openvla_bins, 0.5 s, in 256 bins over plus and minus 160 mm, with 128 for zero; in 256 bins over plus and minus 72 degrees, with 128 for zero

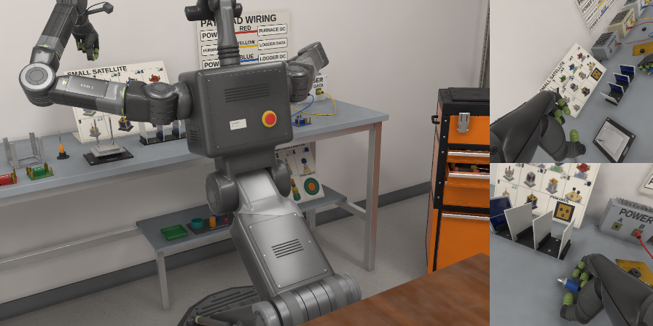R -128 -97 1936, -31 94 13, -46 -27 84, 18, tips 17 23 107, 17 71 108, 7 43 74, -10 40 66, -21 39 59. L -503 -341 1649, 5 94 33, 7 33 -94, 18, tips 17 -24 107, 17 -70 108, 6 -43 74, -10 -40 66, -22 -39 60. Base. Camera 1341, -4 -94 -33

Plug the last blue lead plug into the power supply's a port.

128 128 128 128 128 128 27 129 132 128 128 121 128 128 128 128 128 128 128 128 128 128 128 128 128 128 128 128 48 128 128 128 128 128 128 128 128 128 128 128 128 128 128 128 128 128 128
